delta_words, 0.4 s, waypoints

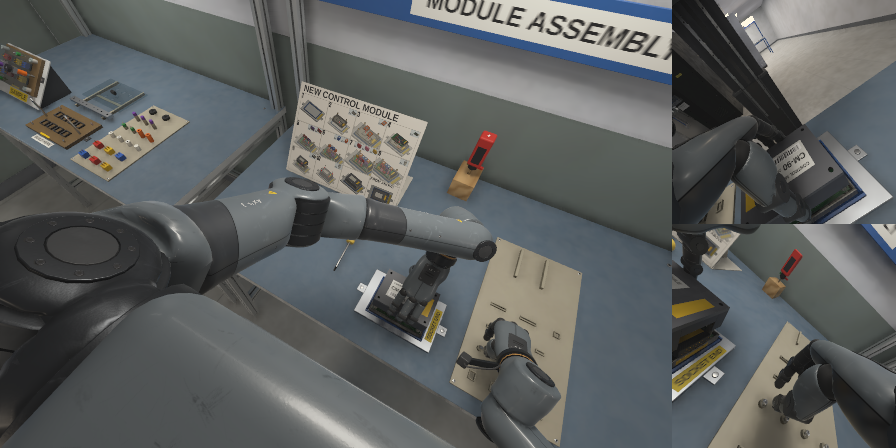R 353 717 156, 8 100 6, 51 -9 86, 1, tips 16 34 124, 25 59 125, 6 43 74, -13 40 67. L 168 698 264, -9 100 3, 52 2 85, 87, tips 18 4 124, 29 -101 125, 6 -98 124, -17 -98 121. Base. Head 29 56. Camera 1650, 0 83 56, 100 0 0

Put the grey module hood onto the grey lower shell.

R right 0t500500500i500499500m500500499r500500499 L down 22 near 1 tipaway 0 close 15t501480502i499509502m500508500r500504501 E499500
